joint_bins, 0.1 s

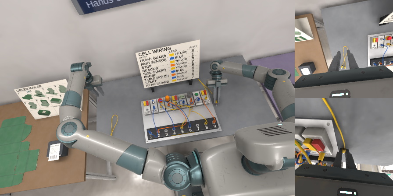R joints 68 24 -92 69 -72 99 53, 517 -143 21, -66 8 -75, -12 -99 0, 13. L joints 120 65 -125 74 -76 86 5, 599 624 278, 0 0 -100, 0 -100 0, 26. Torso joints 774. Base. Camera 29 250 1163, 47 7 -88, -13 -98 -15

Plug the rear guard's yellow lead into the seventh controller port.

131 132 132 137 131 129 127 0 128 128 128 128 128 128 128 53 128 128 128 128
